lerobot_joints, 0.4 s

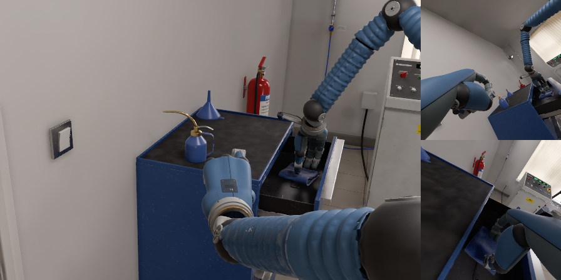R joints 127 35 -3 98 86 44 -33, 604 -684 65, 10 5 -99, -8 -99 -6, 59, tips 27 43 197, 37 128 200, 7 128 199, -22 129 194. L joints 107 49 47 105 -114 31 23, 687 66 293, 32 -70 -64, -27 58 -77, 0, tips 56 -124 151, 50 -175 193, 10 -64 104, -18 -60 95. Torso joints 333. Camera 411 1042 840, 30 -88 -37, -94 -33 4
{"right_j1.pos": 127.3, "right_j2.pos": 35.3, "right_j3.pos": -3.1, "right_j4.pos": 98.4, "right_j5.pos": 86.4, "right_j6.pos": 44.1, "right_j7.pos": -33.2, "right_grip.pos": 39, "right_thumb_x.pos": 26.6, "right_thumb_y.pos": 42.6, "right_thumb_z.pos": 197.1, "right_index_x.pos": 36.8, "right_index_y.pos": 127.8, "right_index_z.pos": 199.7, "right_middle_x.pos": 7.3, "right_middle_y.pos": 127.7, "right_middle_z.pos": 199.1, "right_ring_x.pos": -21.6, "right_ring_y.pos": 128.9, "right_ring_z.pos": 194.0, "left_j1.pos": 107.2, "left_j2.pos": 48.9, "left_j3.pos": 47.4, "left_j4.pos": 105.4, "left_j5.pos": -114.1, "left_j6.pos": 31.4, "left_j7.pos": 23.3, "left_grip.pos": 0, "left_thumb_x.pos": 55.7, "left_thumb_y.pos": -124.0, "left_thumb_z.pos": 150.9, "left_index_x.pos": 50.5, "left_index_y.pos": -175.2, "left_index_z.pos": 193.4, "left_middle_x.pos": 9.8, "left_middle_y.pos": -64.1, "left_middle_z.pos": 103.6, "left_ring_x.pos": -18.4, "left_ring_y.pos": -60.4, "left_ring_z.pos": 94.8, "t1.pos": 333.2}

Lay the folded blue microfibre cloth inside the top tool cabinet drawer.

{"right_j1.pos": 127.9, "right_j2.pos": 36.4, "right_j3.pos": -3.3, "right_j4.pos": 98.7, "right_j5.pos": 86.4, "right_j6.pos": 43.2, "right_j7.pos": -34.4, "right_grip.pos": 38, "right_thumb_x.pos": 26.6, "right_thumb_y.pos": 43.4, "right_thumb_z.pos": 197.1, "right_index_x.pos": 36.8, "right_index_y.pos": 128.3, "right_index_z.pos": 199.7, "right_middle_x.pos": 7.2, "right_middle_y.pos": 127.5, "right_middle_z.pos": 199.1, "right_ring_x.pos": -21.6, "right_ring_y.pos": 128.7, "right_ring_z.pos": 194.0, "left_j1.pos": 107.2, "left_j2.pos": 48.9, "left_j3.pos": 47.3, "left_j4.pos": 105.3, "left_j5.pos": -114.1, "left_j6.pos": 31.5, "left_j7.pos": 23.4, "left_grip.pos": 0, "left_thumb_x.pos": 55.6, "left_thumb_y.pos": -124.0, "left_thumb_z.pos": 150.8, "left_index_x.pos": 50.8, "left_index_y.pos": -174.8, "left_index_z.pos": 194.1, "left_middle_x.pos": 9.8, "left_middle_y.pos": -64.1, "left_middle_z.pos": 103.5, "left_ring_x.pos": -18.4, "left_ring_y.pos": -60.8, "left_ring_z.pos": 95.1, "t1.pos": 333.2}
